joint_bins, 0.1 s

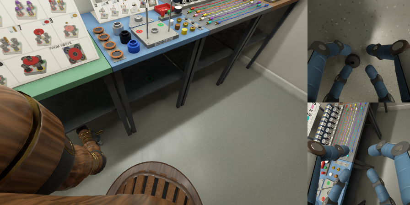R joints 51 116 -48 93 82 -95 -144, 743 -252 1279, 77 0 -64, -63 -19 -75, 60, tips 0 -40 179, 39 0 178, 0 40 179, -39 0 179. L joints 55 9 5 54 -1 -63 31, 316 635 40, 0 0 -100, 2 -100 0, 50, tips 0 35 179, 34 0 179, 0 -35 179, -34 0 179. Torso joints 6. Base. Camera 103 22 1239, 54 18 -82, 31 -95 0

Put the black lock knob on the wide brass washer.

128 128 128 128 128 128 128 78 128 128 128 128 128 128 128 128 128 128 128 128 130 132 129 122 127 130 126 65 128 128 128 128 128 128 128 128 128 128 128 128 128 128 128 128
